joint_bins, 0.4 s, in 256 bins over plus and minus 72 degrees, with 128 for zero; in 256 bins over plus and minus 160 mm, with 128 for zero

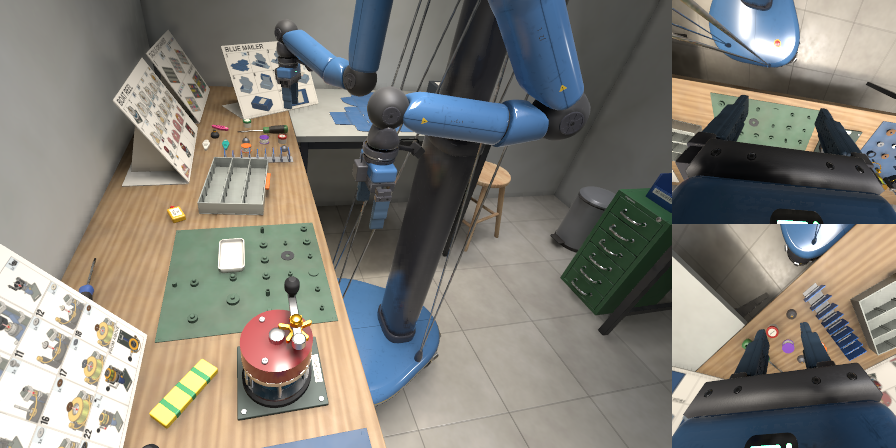R joints 54 -4 112 -2 -112 -25, 253 -468 179, -7 5 -100, 50 87 1, 45. L joints -10 -47 141 0 -94 10, 159 202 192, 0 0 -100, 0 100 0, 94. Torso joints 845. Base. Camera 408 813 645, -22 -76 -61, -97 21 9

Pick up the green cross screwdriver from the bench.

134 147 97 136 128 191 123 128 128 128 128 128 128 255 128 128 128 128
